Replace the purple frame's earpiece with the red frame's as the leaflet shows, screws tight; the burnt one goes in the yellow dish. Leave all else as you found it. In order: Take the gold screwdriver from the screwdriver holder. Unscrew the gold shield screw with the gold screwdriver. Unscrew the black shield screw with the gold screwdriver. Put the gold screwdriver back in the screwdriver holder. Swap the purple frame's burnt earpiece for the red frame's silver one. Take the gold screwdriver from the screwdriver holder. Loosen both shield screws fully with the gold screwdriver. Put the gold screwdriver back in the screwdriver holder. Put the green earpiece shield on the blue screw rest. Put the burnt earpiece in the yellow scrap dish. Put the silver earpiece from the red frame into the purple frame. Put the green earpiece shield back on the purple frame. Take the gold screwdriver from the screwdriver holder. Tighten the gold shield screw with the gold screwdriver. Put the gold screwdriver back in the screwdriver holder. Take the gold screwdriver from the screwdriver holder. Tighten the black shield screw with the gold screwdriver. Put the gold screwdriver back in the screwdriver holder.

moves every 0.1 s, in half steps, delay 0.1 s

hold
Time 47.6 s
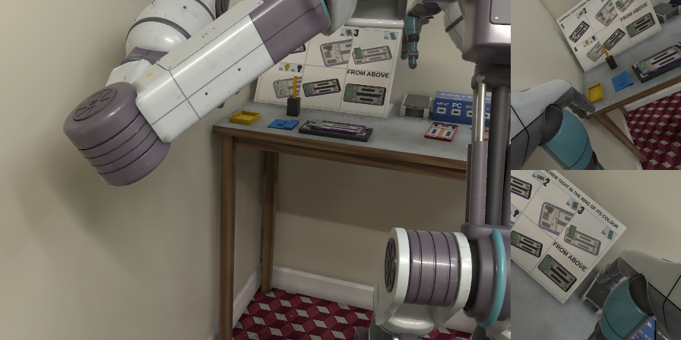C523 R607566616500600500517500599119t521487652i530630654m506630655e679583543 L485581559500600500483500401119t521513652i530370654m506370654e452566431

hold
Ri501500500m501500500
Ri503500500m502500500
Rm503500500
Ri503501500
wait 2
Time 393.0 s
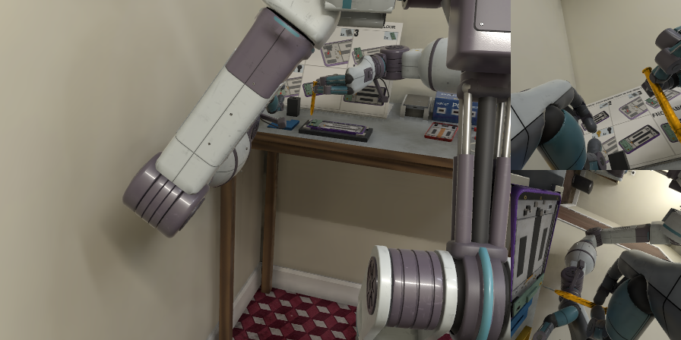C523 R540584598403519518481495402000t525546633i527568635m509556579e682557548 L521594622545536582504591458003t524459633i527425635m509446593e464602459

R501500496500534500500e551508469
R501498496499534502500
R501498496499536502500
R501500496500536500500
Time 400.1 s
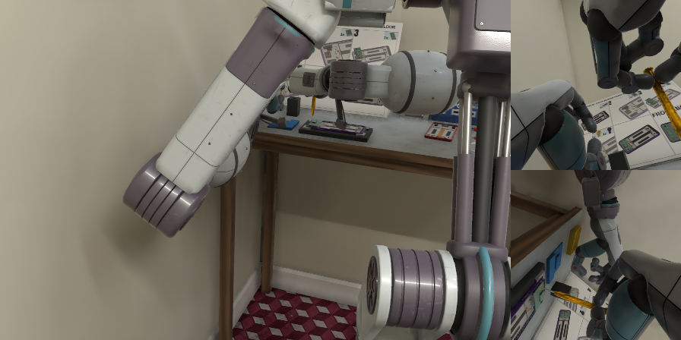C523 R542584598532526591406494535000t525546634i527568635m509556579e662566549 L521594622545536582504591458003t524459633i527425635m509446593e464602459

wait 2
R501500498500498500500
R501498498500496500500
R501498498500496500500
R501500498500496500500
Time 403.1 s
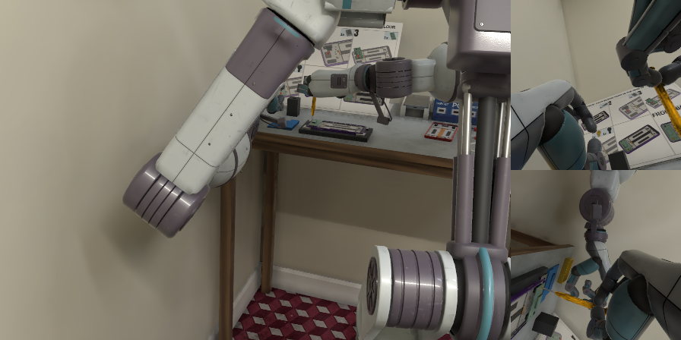C523 R541585598480525595402494480000t524546634i527568635m509556579e690548548 L521594622545536582504591458003t524459633i527425635m509446593e464602459

R503502502500480500500
R502502504500480500500
R502502504500478500500
R503502502500478500500
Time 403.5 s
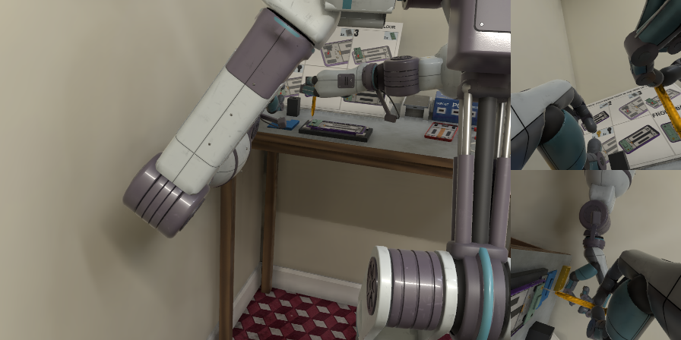C523 R541585598466525591406494467000t524546634i527568635m509556579e695545546 L521594622545536582504591458003t524459633i527425635m509446593e464602459

R503502502500480500500
R502502504500480500500
R502502504500480500500
R500500503500482500500
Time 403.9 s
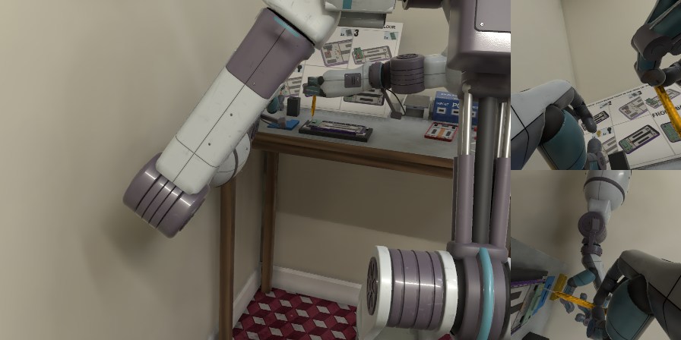C523 R541585598453525584412494453000t524546634i527568635m509556579e698544545 L521594622545536582504591458003t524459633i527425635m509446593e464602459

R500500503500484500500
R500502503500486500500
R502502501500490500500
hold
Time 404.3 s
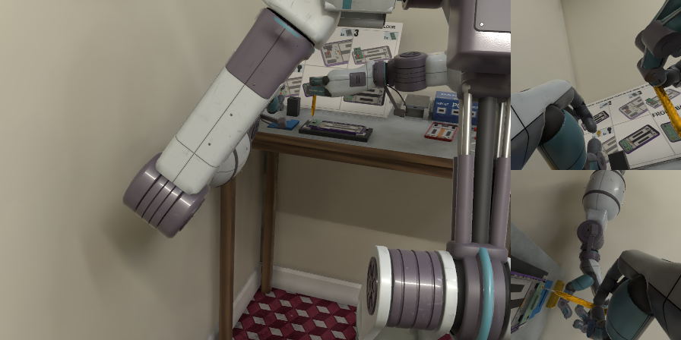C523 R541585598443525578418494442000t524546634i527568635m509556579e700544543 L521594622545536582504591458003t524459633i527425635m509446593e464602459

hold
hold
R499502502500496500500
R499502502500492500500
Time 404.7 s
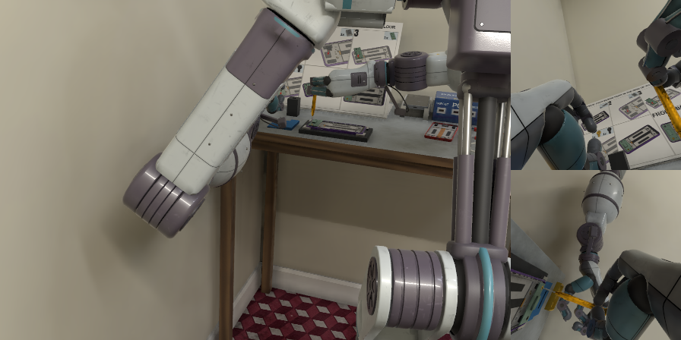C523 R541585598441525577420494441000t524546634i527568635m509556579e700545543 L521594622545536582504591458003t524459633i527425635m509446593e464602459

R500502503500490500500
R500502503499486502500
R500502503499482502500
R502502504500482500500
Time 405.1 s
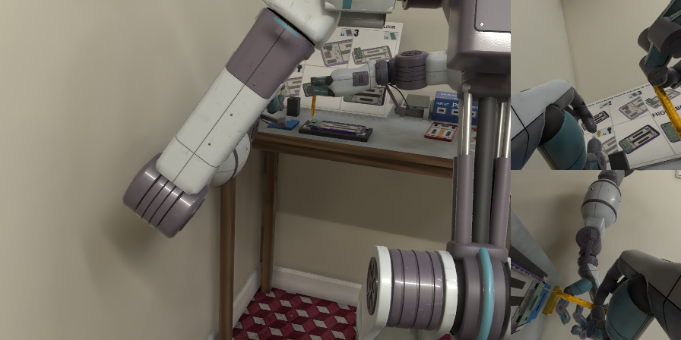C523 R541585598435525572425494435000t524546634i527568635m509556579e700546542 L521594622545536582504591458003t524459633i527425635m509446593e464602459

R502502504500480500500
R502502504500480500500
R502502504500480500500
R500502503500480500500
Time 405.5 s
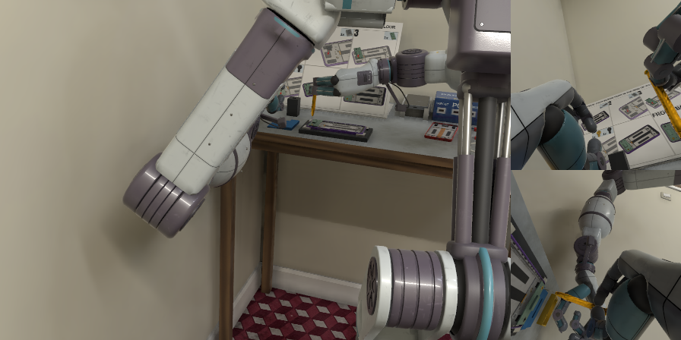C523 R541585598426525562435494424000t524546634i527568635m509556579e700547542 L521594622545536582504591458003t524459633i527425635m509446593e464602459

R500502503500480500500
R498502503500480500500
R498502503500480500500
R500502503500480500500
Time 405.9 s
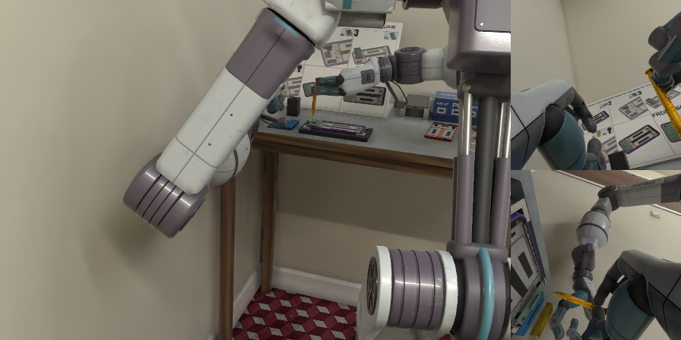C523 R541585598417525550447494415000t524546634i527568635m509556579e697548544 L521594622544536582504591458003t524459633i527425635m509446593e464602459

R500502503500480500500
R499502502500480500500
R498502503500482500500
R499502504500482500500
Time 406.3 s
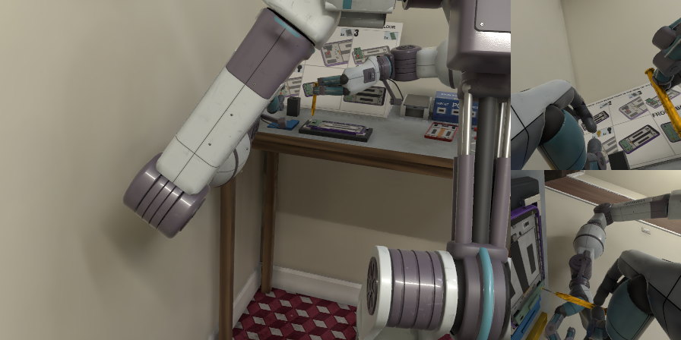C523 R541585597411525537460494408000t524546634i527568635m509556579e693547546 L521594622544536582504591458003t524459633i527425635m509446593e464602459

R499502504500480500500
R499500504500480500500
R498500503500480500500
R498502503500480500500
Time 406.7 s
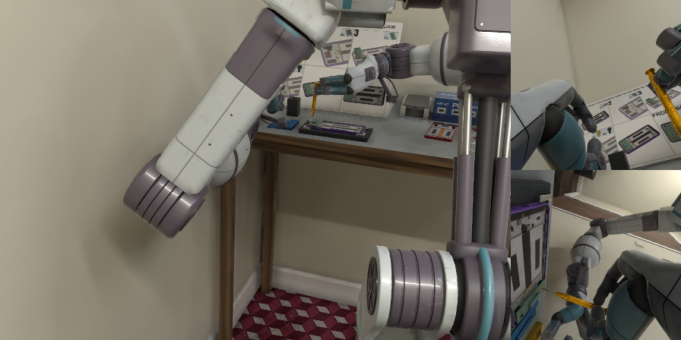C523 R541585597406525524474494404000t524546634i527568635m509556579e688547549 L521594622544536582504591458003t524459633i527425635m509446593e464602459

R498502503500480500500
R498502503500480500500
R498502503501482498500
R498502503501484498500
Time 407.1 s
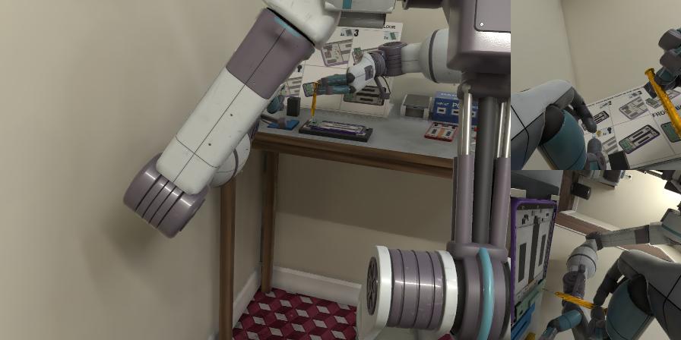C523 R541585597404525510489494401000t524546634i527568635m509556579e681546553 L521594622544536582504591458003t524459633i527425635m509446593e464602459

R498502503500488500500
R498502503500492500500
R499502502500496500500
hold
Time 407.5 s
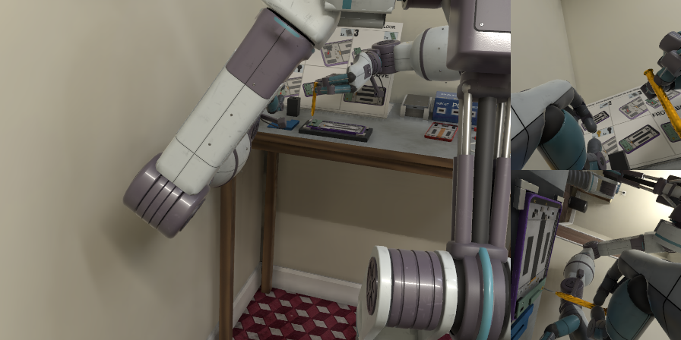C523 R541585598403525500498494400000t524546634i527568635m509556579e675545556 L521594622544536582504591458003t524459633i527425635m509446593e464602459

hold
hold
R499498502
R497494500
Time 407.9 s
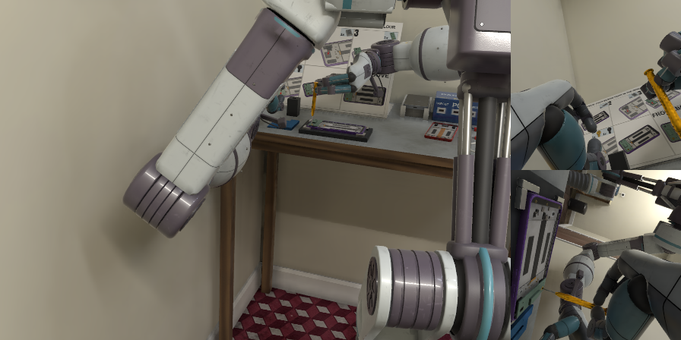C523 R541585597403525500499494400000t524546634i527568635m509556579e675545556 L521594622545536582504591458003t524459633i527425635m509446593e464602459

R498492499500506500500
R500494497500514500500
R502498497500522500500
R502500497500528500500
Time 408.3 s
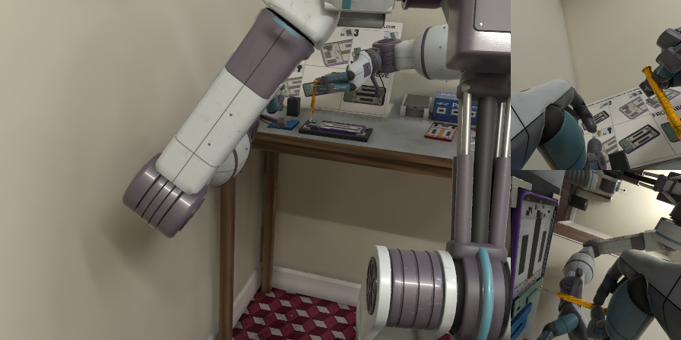C523 R540584597403525504494494400000t524546634i527568635m509556579e678545555 L521594622545536582504591458003t524459633i527425635m509446593e464602459

R502500494500532500500
R502500494500534500500
R501500496500534500500
R501498496500534500500
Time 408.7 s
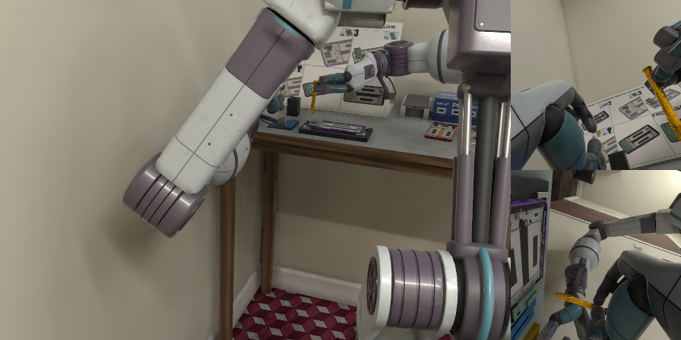C523 R541584598407526526472494404000t524546634i527568635m509556579e689547549 L521594622545536582504591458003t524459633i527425635m509446593e464602459

R501498496500534500500
R501500496499534502500
R499500494502536501500
R499500494502536501500
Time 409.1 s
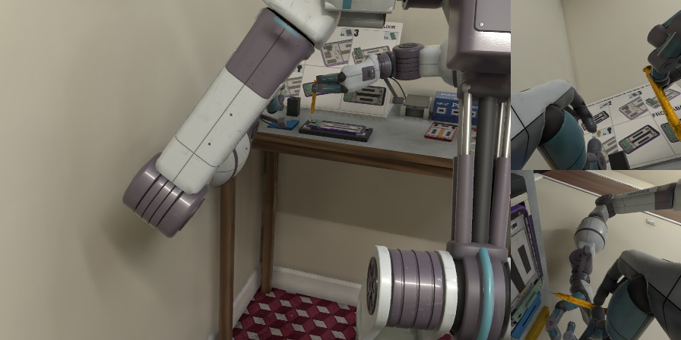C523 R541584598416526548449494414000t524546634i527568635m509556579e697548544 L521594622545536582504591458003t524459633i527425635m509446593e464602459

R499498494500534500500
R496500495500534500500
R498500496500534500500
R498500496500534500500
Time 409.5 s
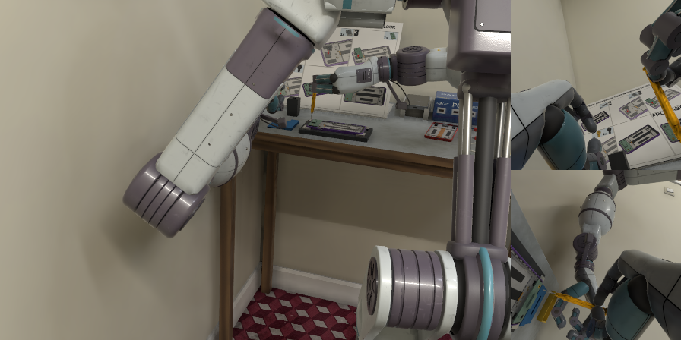C523 R541583598431526568429494430000t525546634i527568635m509556579e700546543 L521594622545536582504591458003t524459633i527425635m509446593e464602459

R498500496500534500500
R496500495500534500500
R496500495500536500500
R495500497500536500500
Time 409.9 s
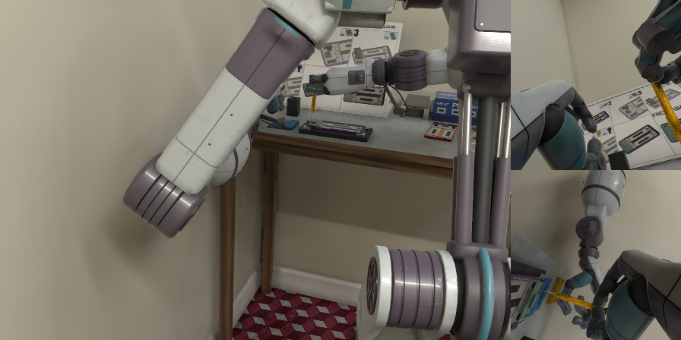C523 R541583598450526583414494450000t525546634i527568635m509556579e699541545 L521594622545536582504591458003t524459633i527425635m509446593e464602459

R497502498500534500500
R495500497500534500500
R495500497500536500500
R494500498501536498500
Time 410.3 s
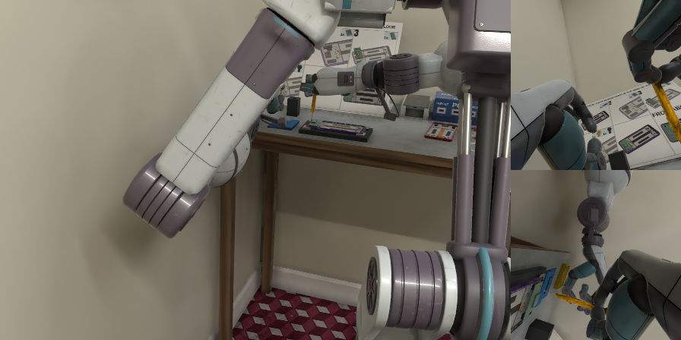C523 R542584598473526593404494473000t525546634i527567635m509556579e692542549 L521594622545536582504591458003t524459633i527425635m509446593e464602459

R494502498501534498500
R494500498500534500500e444536510
R494500498500536500500
R496498499500536500500
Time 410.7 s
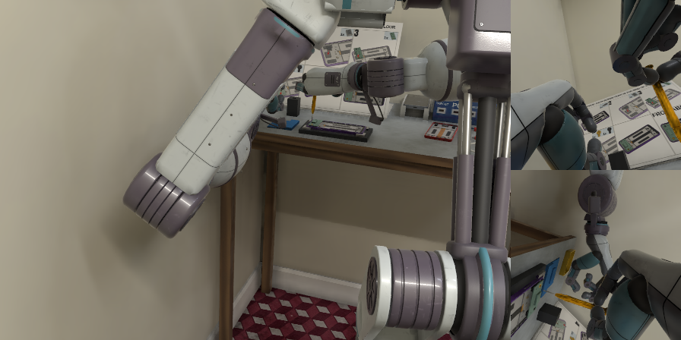C523 R542584598497526597400494498000t525546634i527567635m509556579e682549551 L521594622544536582504591458003t524459633i527425635m509446593e464602459

R494500498500536500500e433540505
R493500500501536498500
R493500500501536498500
R493500500500536500500
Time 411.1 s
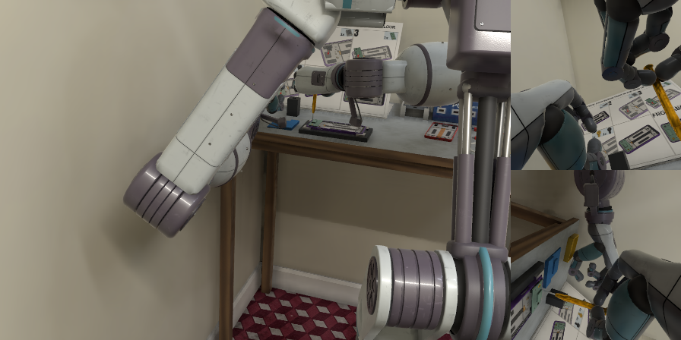C523 R542583598522526594403494524000t525546634i527567635m509556579e669557552 L521594622544536582504591458003t524459633i527425635m509446593e464602459

R493500500500534500500e427532500
R493500500501532498500
R496500499501526498500t500506497i501494496
R496500499500518500500
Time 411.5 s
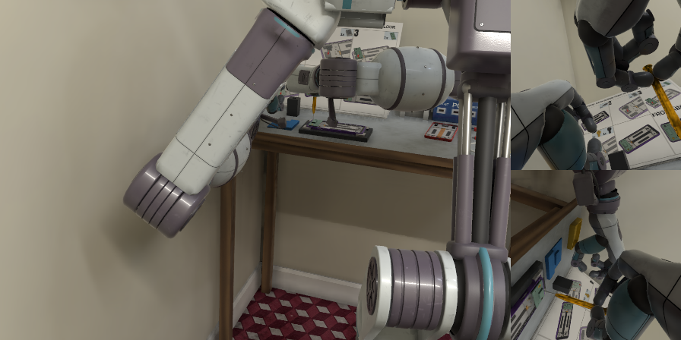C523 R542584598546526585413495549000t525546634i527567635m509556579e652566551 L521595622544536582504591458003t524459633i527425635m509446593e464602459

R497502498
R498504496500500500500
R501506498503494500500
R502504501503492500500
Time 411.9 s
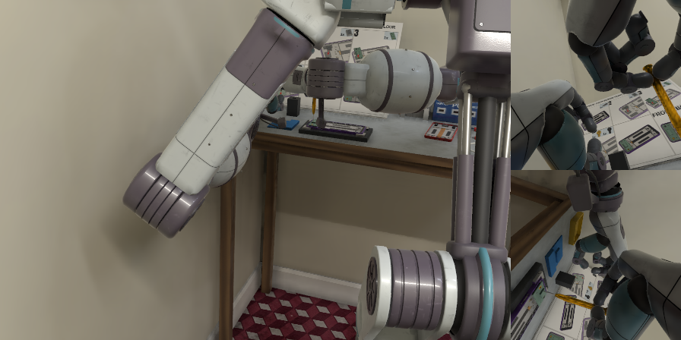C523 R542584597550526583415495553000t525546634i527567635m509556579e649567551 L521594622545536582504591458003t524459633i527425635m509446593e464602459

hold
R500500500
hold
hold
R501490506497496500500t500505498 L499498494
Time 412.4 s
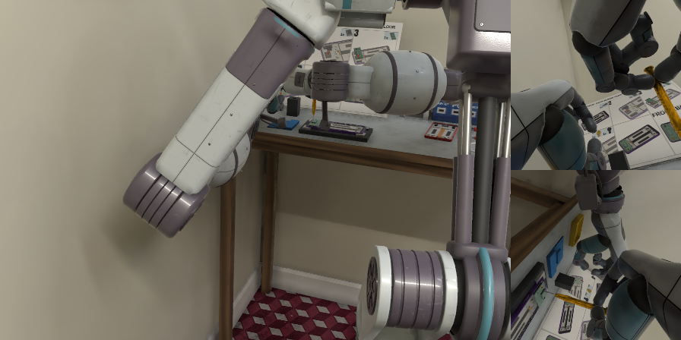C523 R542585598547525585414494550000t525546634i528567635m509556579e652566551 L521594622545536582504591458003t524459633i527425635m509446593e464602459

R502480511494494501500i501495497e516480509 L497498491
R504472515493492503500t500504498 L496498485
R504474515494490501500i501496497 L495498482
R507480517494488501500 L495500482
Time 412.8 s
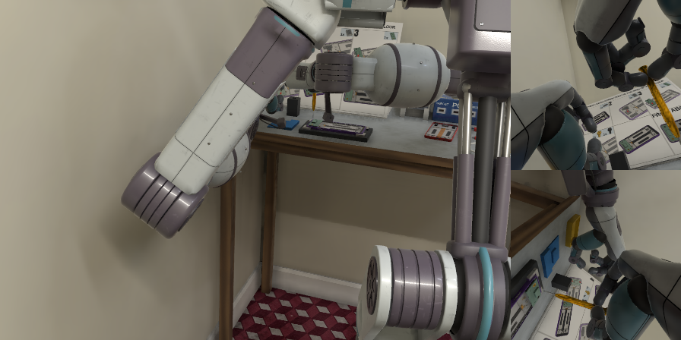C523 R542581600544528586412495547000t525546634i528567635m509556579e654563552 L521594620545536582504591458003t524459633i527425635m509446593e463601457

R508484520496486502500 L495498482
R507488525496482502500i501496498 L494498481
R507488529496478499500e549464507 L494498481
R506488533496476499500 L495500479
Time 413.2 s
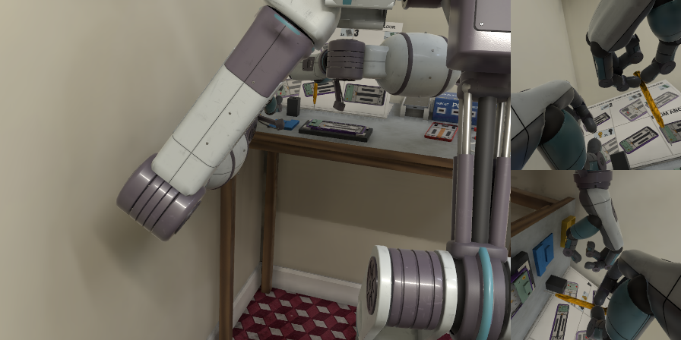C523 R543578604534531589407496537000t525546634i528568635m509556579e662559553 L520594616544536582504591458003t524459633i527425635m509446593e463600453

R505488535497474500500 L495498479
R504490539497470500500e559454502 L495498479
R505490542497468500500 L495500479
R505490542496468502500 L495500482
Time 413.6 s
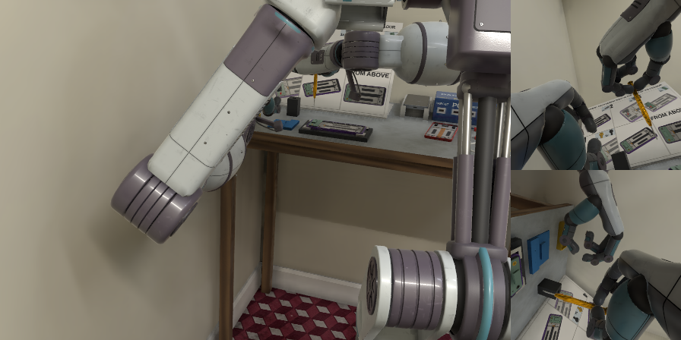C523 R543575612517533593402497519000t525546633i528568635m509556579e673550554 L518594611544536582504591458003t524459633i527425635m509446593e462599448

R505492542497468500500 L494498484
R503496541497470500500 L495498487
R501498537497472500500e530454502 L495498489
R498500535500472500500 L497500493
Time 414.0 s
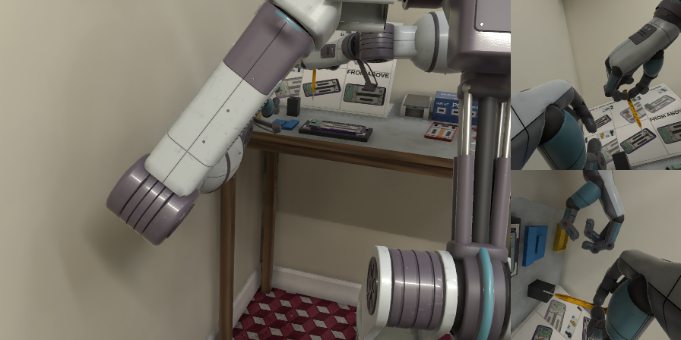C523 R543574620497535594400497497000t525546633i528568635m509556579e683541554 L517593607544536582504591458003t524459633i527425635m509446593e461598445

R495502535500472500500
R492504536499474502500
R489500534499476502500
R488502531500478500500
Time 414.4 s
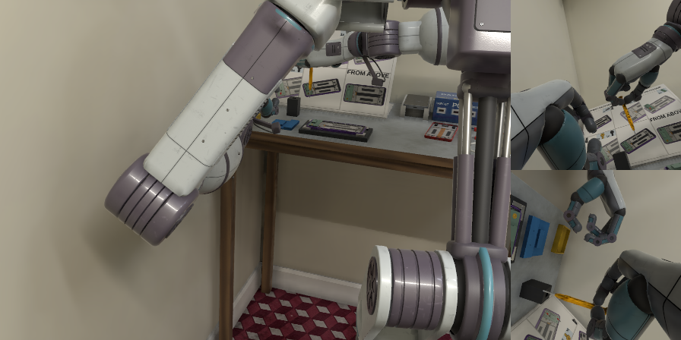C523 R540574629476534591403497476000t525546633i528568635m509556579e686531556 L517593607544536582504591458003t524459633i527425635m509446593e461597444

R487502530500478500500
R485502529500478500500 L498500499
R483504527498480499500
R482506526498484499500
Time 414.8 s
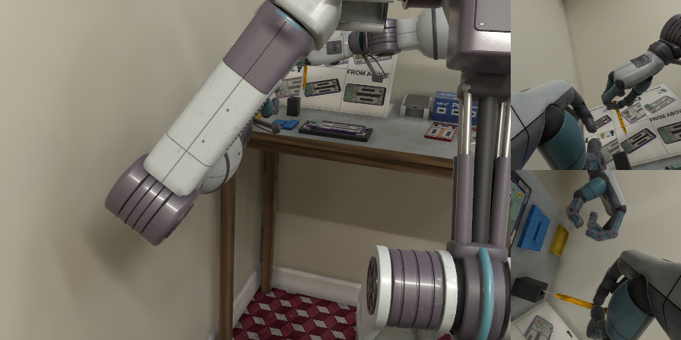C523 R537574634462534586408497461000t525546633i528567635m509556579e682525559 L517593606544536582504591458003t524459633i527425635m509446593e461597444

R481506523500484500500
R483506520500486500500
R486504517500488500500
R493504510
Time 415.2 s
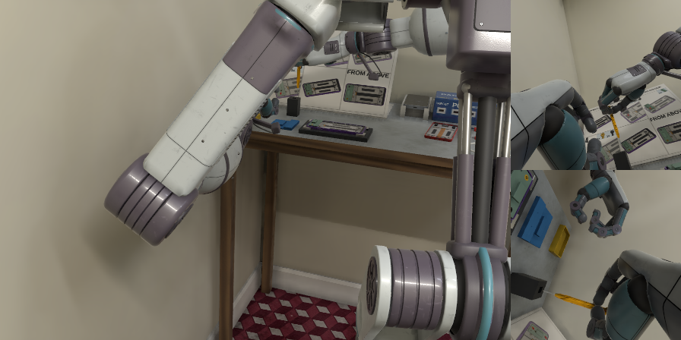C523 R533575639454535582412497452000t525546633i528567635m509556579e678523561 L517593607544536582504591458003t524459633i527425635m509446593e461597444

hold
hold
hold
R496500499
